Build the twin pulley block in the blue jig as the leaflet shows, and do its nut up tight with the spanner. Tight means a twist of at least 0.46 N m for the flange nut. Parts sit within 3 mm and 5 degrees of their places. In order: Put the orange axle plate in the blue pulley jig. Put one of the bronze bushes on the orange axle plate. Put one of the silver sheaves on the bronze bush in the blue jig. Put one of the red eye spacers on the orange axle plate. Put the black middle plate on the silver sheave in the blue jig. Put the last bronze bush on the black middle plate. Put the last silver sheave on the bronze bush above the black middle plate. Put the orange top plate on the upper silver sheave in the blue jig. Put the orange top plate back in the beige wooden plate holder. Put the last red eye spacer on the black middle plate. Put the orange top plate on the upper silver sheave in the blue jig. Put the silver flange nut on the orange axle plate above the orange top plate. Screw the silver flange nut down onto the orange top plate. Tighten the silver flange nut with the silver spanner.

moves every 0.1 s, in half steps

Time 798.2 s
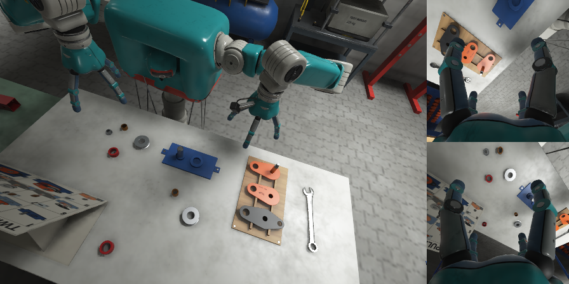C555 R440595347500600500592500462126t500427623i572500623m500572623r428500623e390573389 L545611340500600500408500539126t500573623i573500623m500427623r427500623e603585375

R501498503 L501498503
L501496503500514500500e501496503
L499496502500538500500e501490506
L499496502500558500500
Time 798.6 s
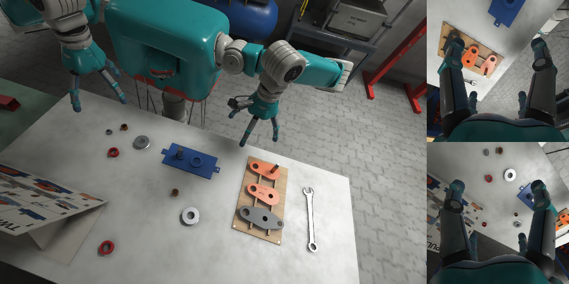C555 R441595347500600500592500462126t500427623i572500623m500572623r428500623e390573389 L545611341500600500417500556126t500573623i573500623m500427623r427500623e603584376

R500496500 L500498500500570500500e499494502
L497498501500574500500e500484507
L489498505500570500500
L464510509500550500500
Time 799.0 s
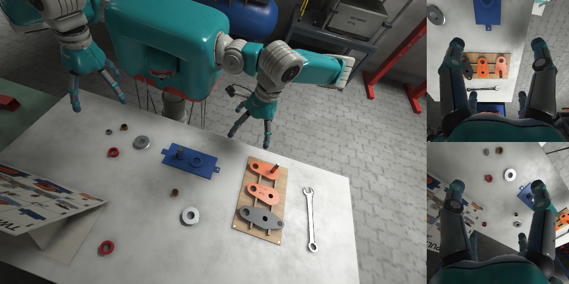C555 R441595347500600500592500462126t500427623i572500623m500572623r428500623e390573389 L543612341500600500456500590126t500573623i573500623m500427623r427500623e602581377

L438530513499522502500
L434554515e456392518
L445574513e449410507
L464586509e452442492
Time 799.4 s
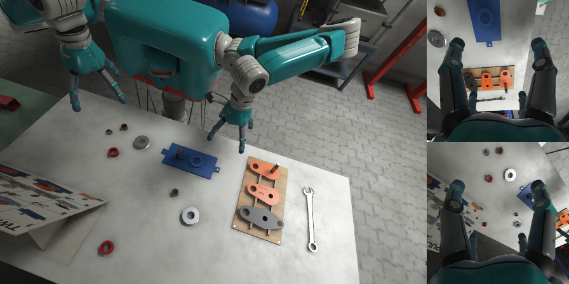C555 R440595347500600500592500462126t500427623i572500623m500572623r428500623e390573389 L530626344500600500461500592126t500573623i573500623m500427623r427500623e593560379

L481590504e459468482
L492578502e467484477
L496560502e476492479
L498536503
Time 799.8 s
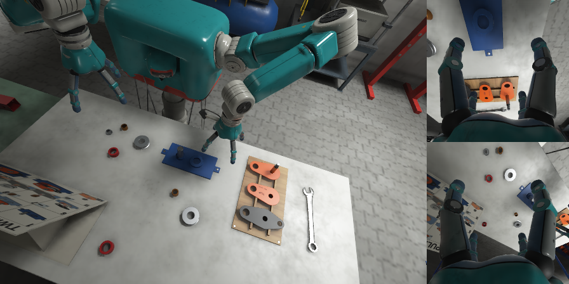C555 R440595347500600500592500462126t500427623i572500623m500572623r428500623e390573389 L528642344500600500460500592126t500573623i573500623m500427623r427500623e586555375

L501514503
L502500501500500500500
hold
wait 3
L501494503
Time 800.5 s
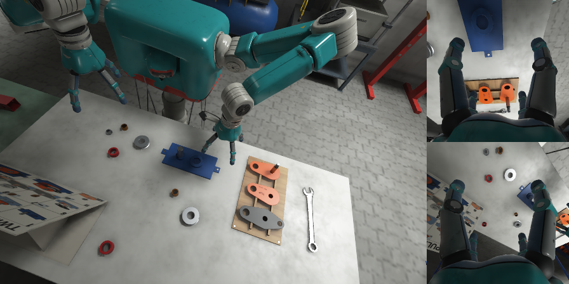C555 R440595347500600500592500462126t500427623i572500623m500572623r428500623e390573389 L528643344500600500460500592126t500573623i573500623m500427623r427500623e585555374

L501492503
L502494501
hold
hold
hold
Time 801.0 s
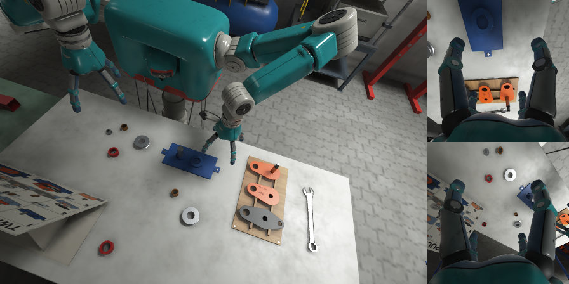C555 R440595347500600500592500462126t500427623i572500623m500572623r428500623e390573389 L529642344500600500460500592126t500573623i573500623m500427623r427500623e585555374

B500500496
B500500490
B500500481
B500499473
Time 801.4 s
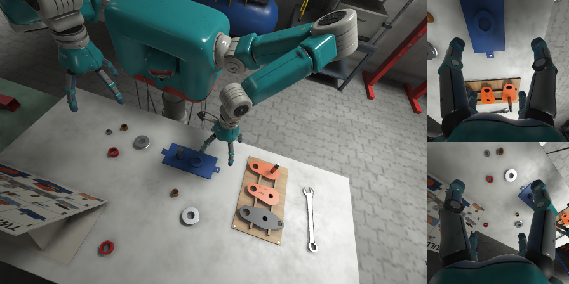C555 R439595347500600500592500460126t500427623i572500623m500572623r428500623e389572391 L527642343500600500462500592126t500573623i573500623m500427623r427500623e584555371

L499498502 B500499467
R499498502 B500498462
B500497456
B500496450
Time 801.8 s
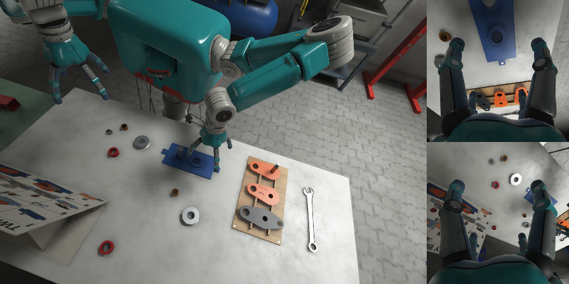C555 R428595352500600500586500450126t500427623i572500623m500572623r428500623e384573400 L515642336500600500473500596126t500573623i573500623m500427623r427500623e575555359

L499496502 B500494445
B500492440
R497498501 B500491435
B500489430
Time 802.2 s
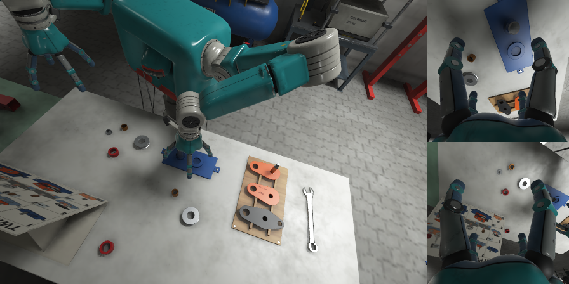C555 R414595360500600500576500435126t500427623i572500623m500572623r428500623e378573415 L496642330500600500490500600126t500573623i573500623m500427623r427500623e559554341

B500487426
B501485421
B503483419
L497498501 B503481419
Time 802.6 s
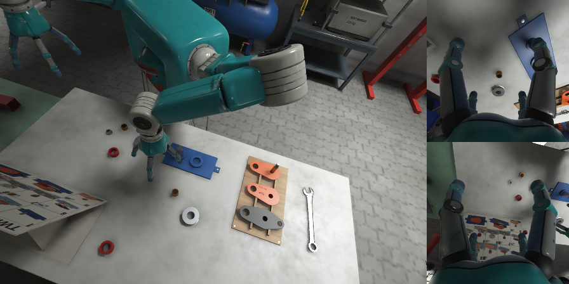C555 R397595375500600500559500419126t500427623i572500623m500572623r428500623e376573437 L471642326500600500514500599126t500573623i573500623m500427623r427500623e534554323

B503479422
R502496501 B503476424
B503473427
B502471427
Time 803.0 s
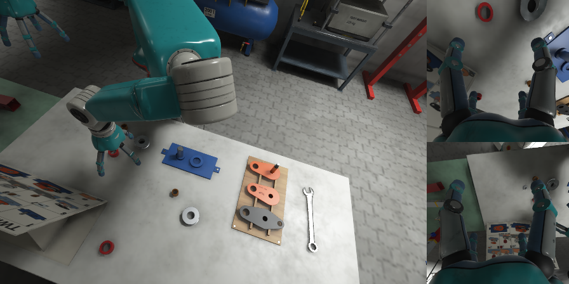C555 R382595395500600500536500407126t500427623i572500623m500572623r428500623e377573460 L440642329500600500539500592126t500573623i573500623m500427623r427500623e501554309

B502468430
B502466430
B502463435
L499496502 B501461442
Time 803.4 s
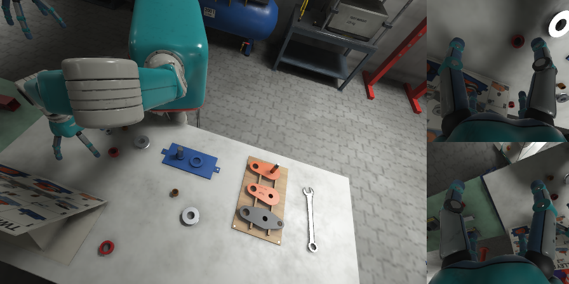C555 R373595414500600500515500401126t500427623i572500623m500572623r428500623e383573481 L415642337500600500558500581126t500573623i573500623m500427623r427500623e466554304

B500458446
B500456451
B500453457
B499452460
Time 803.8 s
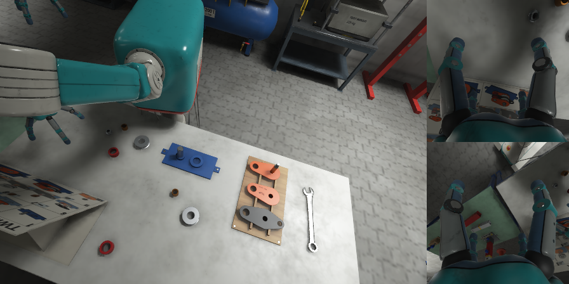C555 R368595434500600500493500400126t500427623i572500623m500572623r428500623e392573497 L392642350500600500574500567126t500573623i573500623m500427623r427500623e435554306

B499449467
R504496498 B498447472
B497446478
L504498498 B497444478
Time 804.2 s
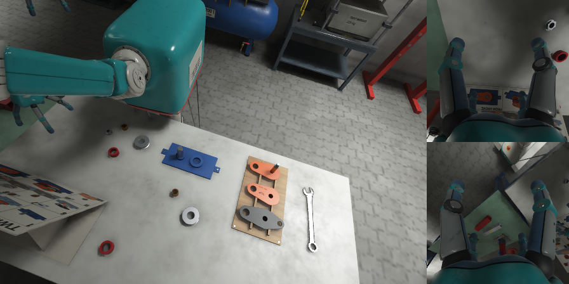C555 R366595448501600500478500402126t500427623i572500623m500572623r428500623e398573505 L377642361500600500583500555126t500573623i573500623m500427623r427500623e417554311

B497443478
B497441492
B496441498
R507494493 B495441496
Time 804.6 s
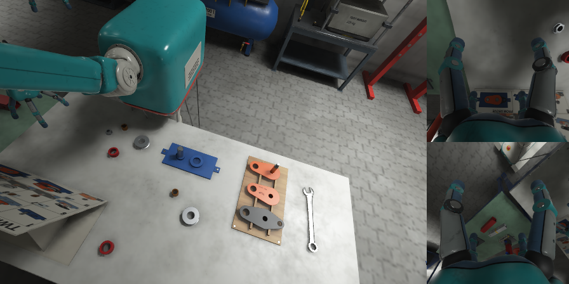C555 R365595454501600500473500404126t500427623i572500623m500572623r428500623e401573509 L372643366500600500586500550126t500573623i573500623m500427623r427500623e410554313

B492442491
B483442485
B470444479
B458445477
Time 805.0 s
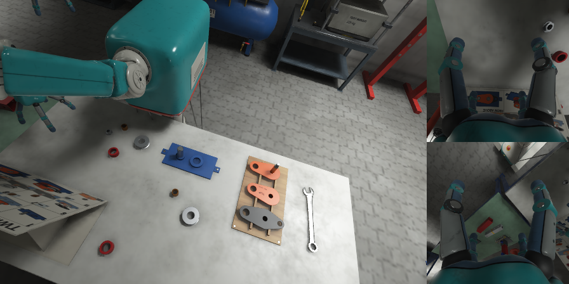C555 R371595449501600500476500403126t500427623i572500623m500572623r428500623e406573505 L381643362500600500585500553126t500573623i573500623m500427623r427500623e421555310

B449446476
B443447476
B442448476
B446449476
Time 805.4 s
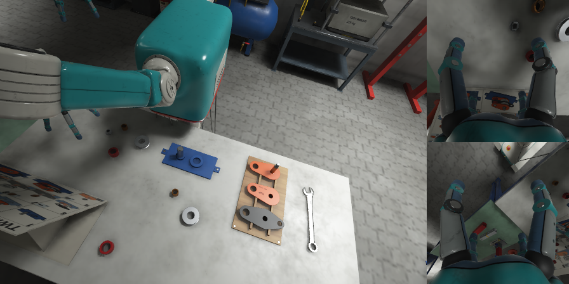C555 R392595444500600500476500403126t500427623i572500623m500572623r428500623e428573500 L402642357500600500585500553126t500573623i573500623m500427623r427500623e443554305

B454450476
B465450476
B479450476
B491450478
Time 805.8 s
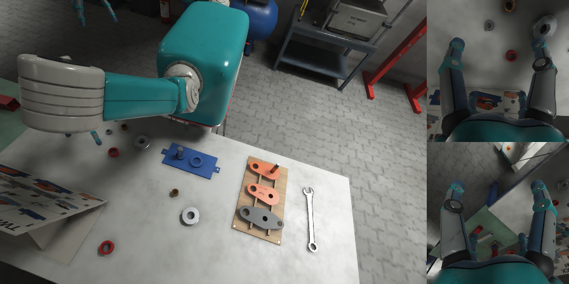C555 R408595440500600500476500403126t500427623i572500623m500572623r428500623e441573496 L418642352500600500585500553126t500573623i573500623m500427623r427500623e456554301

B496450483
B498450500
B498450515
R506494495 B498450528
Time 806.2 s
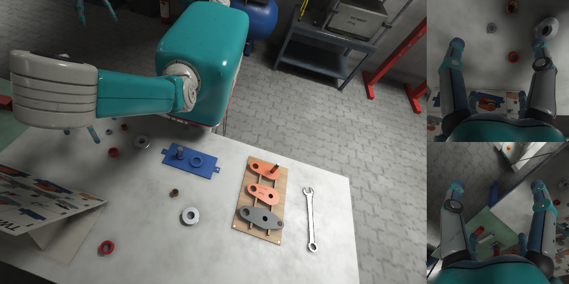C555 R408595441500600500476500403126t500427623i572500623m500572623r428500623e442573497 L418642353500600500585500553126t500573623i573500623m500427623r427500623e456554301

L505496496 B498451531
B498452533
B498453545
R502496497 B497454554
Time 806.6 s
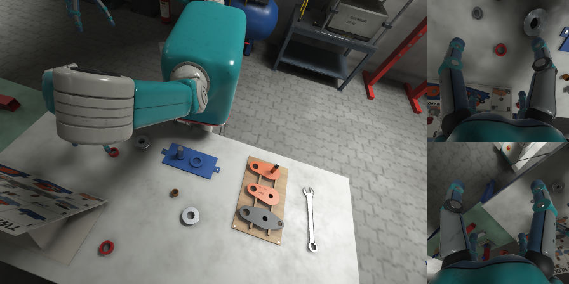C555 R407595430500600500487500401126t500427623i572500623m500572623r428500623e435573489 L428642344500600500578500562126t500573623i573500623m500427623r427500623e472555297

B495457552
B495459551
B495461558
L500498500 B495462571
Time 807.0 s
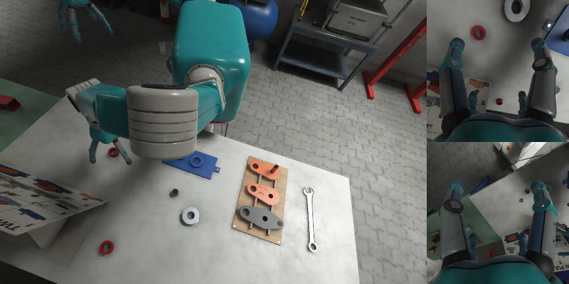C555 R410595413500600500505500400126t500427623i572500623m500572623r428500623e426572476 L444642332500600500566500575126t500573623i573500623m500427623r427500623e496555293

B494465571
R504496498 B494469565
B495472568
L498498499 B496473576
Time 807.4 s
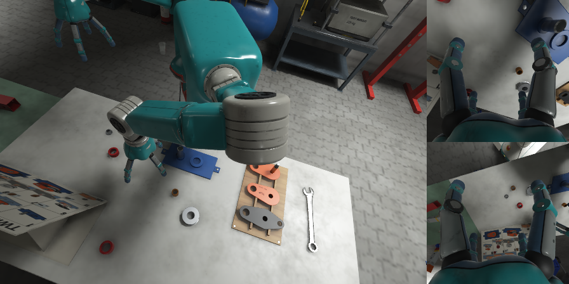C555 R417595392500600500527500404126t500427623i572500623m500572623r428500623e419573458 L469642321500600500548500588126t500573623i573500623m500427623r427500623e528555295

B496475581
B496479578
B497482576
B499484582
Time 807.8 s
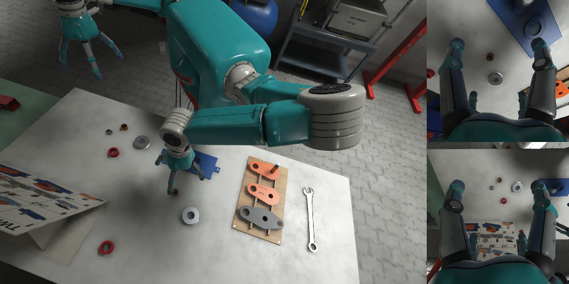C555 R429595373500600500549500413126t500427623i572500623m500572623r428500623e415573437 L497642316500600500526500597126t500573623i573500623m500427623r427500623e560555305

R501498498 L501498498 B499486587
B500489586
B500492579
B501495578
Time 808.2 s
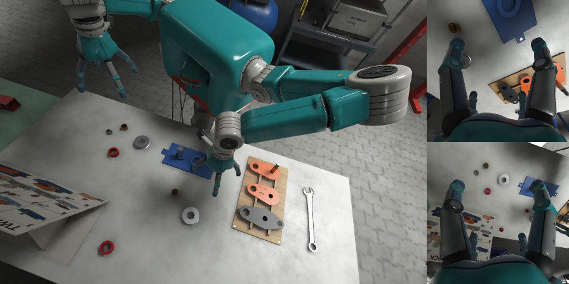C555 R446595356500600500569500428126t500427623i572500623m500572623r428500623e416572415 L525642318500600500501500600126t500573623i573500623m500427623r427500623e589555323

B502497576
B502499573
B503501569
B503503565
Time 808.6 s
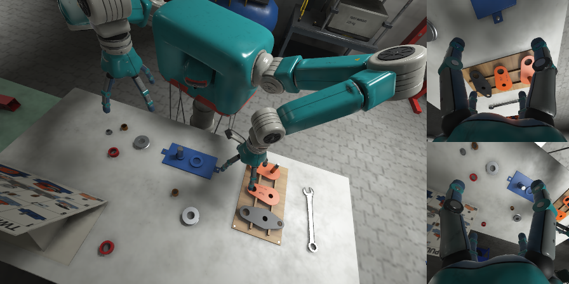C555 R462595345500600500583500444126t500427623i572500623m500572623r428500623e421573396 L548642324500600500480500598126t500573623i573500623m500427623r427500623e610555342

B502505561
B502507556
L500496500 B502509548
B501510542
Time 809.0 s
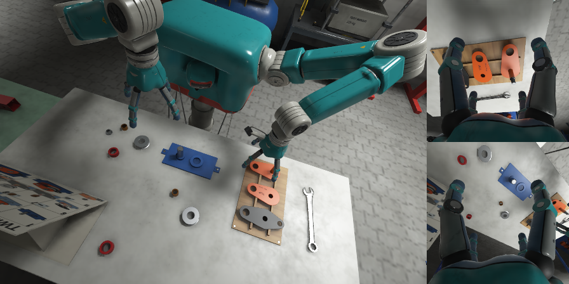C555 R477595337500600500591500459126t500427623i572500623m500572623r428500623e427573381 L565642332500600500463500593126t500573623i573500623m500427623r427500623e622555360

B501511535
B500513529
B499514521
B499515517
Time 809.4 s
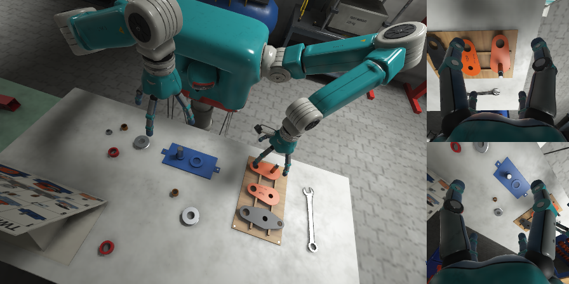C555 R484595334500600500595500467126t500427623i572500623m500572623r428500623e431573373 L572642336500600500455500589126t500573623i573500623m500427623r427500623e627555370

R499496504 L498496503 B499516512
hold
hold
L502498501
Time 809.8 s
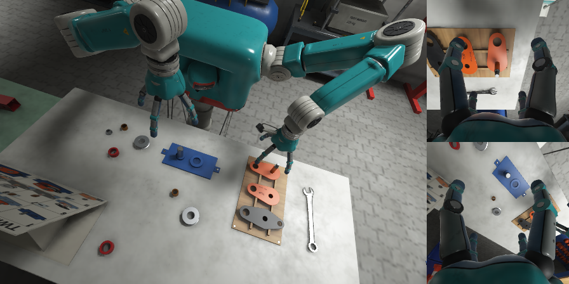C555 R486595334500600500595500469126t500427623i572500623m500572623r428500623e432573371 L573642337500600500453500588126t500573623i573500623m500427623r427500623e628555372

L503498499
hold
hold
hold
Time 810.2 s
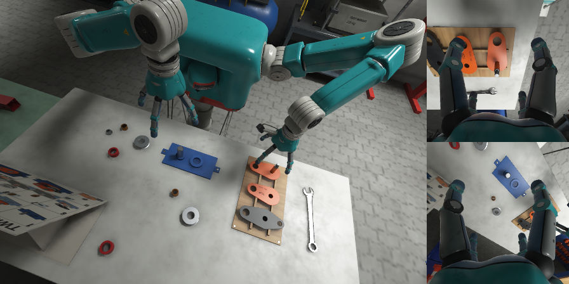C555 R486595334500600500595500469126t500427623i572500623m500572623r428500623e432573371 L574642337500600500453500588126t500573623i573500623m500427623r427500623e628555372

hold
hold
B500500500
L504496501
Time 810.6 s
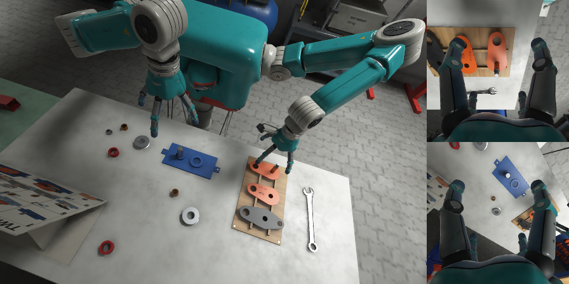C555 R486595334500600500595500469126t500427623i572500623m500572623r428500623e432573371 L574642337500600500453500588126t500573623i573500623m500427623r427500623e628555373

L513494499498498499500
L522492496497496501500
L529490496497494501500
L535494495497494501500
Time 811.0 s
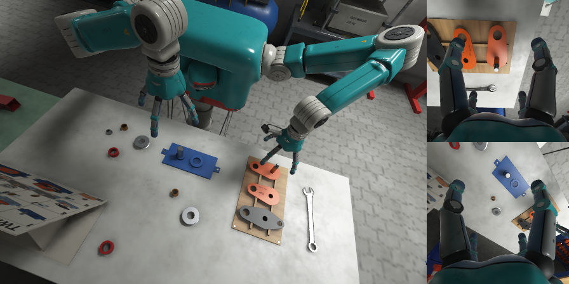C555 R486595334500600500595500469126t500427623i572500623m500572623r428500623e432573371 L578641337500600498451501587126t500573623i573500623m500427623r427500623e634560375

L532498495498494499500
L528504495500496500500
L521508498e540594498
L511512498502502501500e527594489
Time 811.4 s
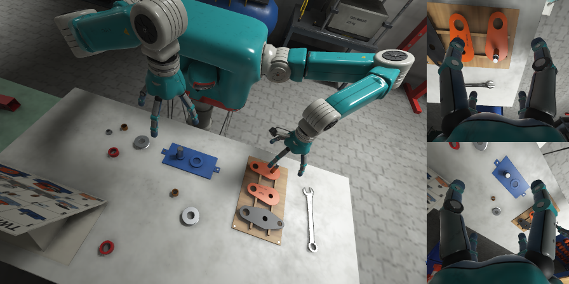C555 R486595334500600500595500469126t500427623i572500623m500572623r428500623e432573371 L584643335499600498448501585126t500573623i573500623m500427623r427500623e644578377

L502514497503504499500e514586480
R499498502 L493514495501504498500e504576476
L489510498501504498500e497562476
L491506499501506498500e493548478
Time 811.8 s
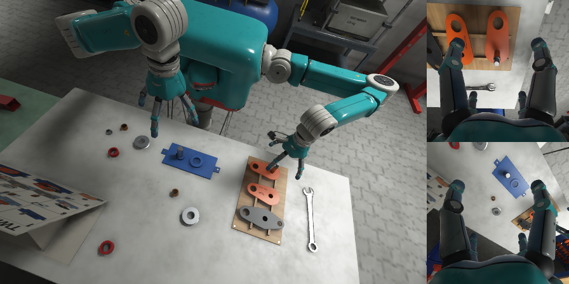C555 R486595334500600500595500469126t500427623i572500623m500572623r428500623e432573371 L584646334499600500451500587126t500573623i573500623m500427623r427500623e646595372

L493502500
hold
hold
hold
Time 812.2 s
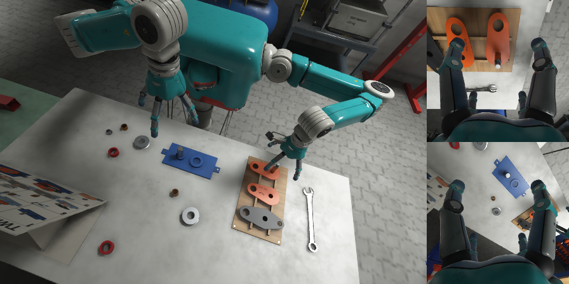C555 R486595334500600500595500469126t500427623i572500623m500572623r428500623e432573371 L583647334500600500452500588126t500573623i573500623m500427623r427500623e645598371

R476496517500518500500e463492511 Lt500492500i492500500m500508500r508500500
R446494536500538500500e428476523 L500498500t500488500i488500500m500512500r512500500
R426494548500558500500e406456542 Lt500489500i489500500m500511500r511500500
R418496553500574500500e399438562 Lt500491499i489500499m500511499r510500499
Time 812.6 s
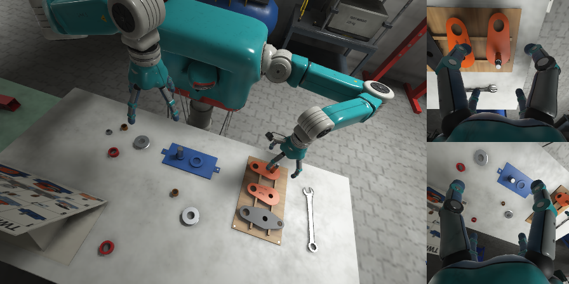C555 R474595341500600500580500439126t500427623i572500623m500572623r428500623e419567376 L582647334500600500452500588109t500561623i561500623m500439623r439500623e645598370

R417496557500580500500e405438575 Lt500494500i489500500m500511500r511500500
R417496557500580500500e414460572 Lt500495500i489500500m500511500r511500500
R417496554501572498500e420482567 Lt500495500i488500500m500512500r512500500
R417498554501558498500e425494567 Lt500494500i488500500m500512500r512500500
